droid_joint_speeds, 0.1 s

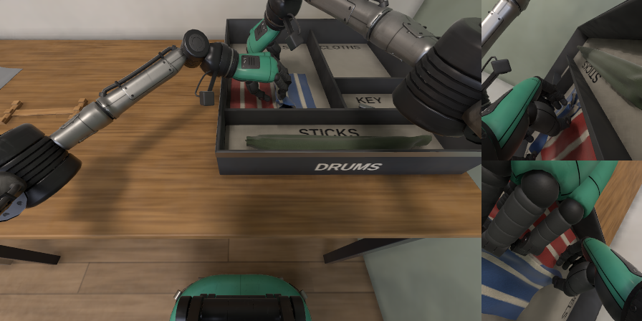R joints 101 10 -83 41 84 -66 -69, 744 -84 67, 43 -39 -81, 7 91 -40, 20, tips 15 30 124, 21 65 126, 4 65 125, -13 65 122, -27 67 109. L joints 75 23 -61 78 105 -49 -68, 599 -86 64, 26 -44 -86, 12 90 -42, 20, tips 15 -29 124, 21 -64 125, 4 -64 125, -13 -65 122, -28 -67 109. Torso joints 162. Base. Head 0 43. Camera 180 0 390, 55 0 -83, 0 -100 0

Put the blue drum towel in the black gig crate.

[0.08, -0.14, 0.16, -0.22, 0.15, -0.13, -0.13, 0.79, 0.000, 0.000, 0.000, 0.000, 0.000, 0.000, 0.000, 0.000, 0.000, 0.000, 0.000, 0.000, 0.000, 0.000, 0.000, 0.20, 0.15, -0.04, 0.18, -0.11, -0.15, 0.36, 0.79, 0.000, 0.000, 0.000, 0.000, 0.000, 0.000, 0.000, 0.000, 0.000, 0.000, 0.000, 0.000, 0.000, 0.000, 0.000, 0.000, 0.000, 0.000, 0.00, 0.00, 0.00]
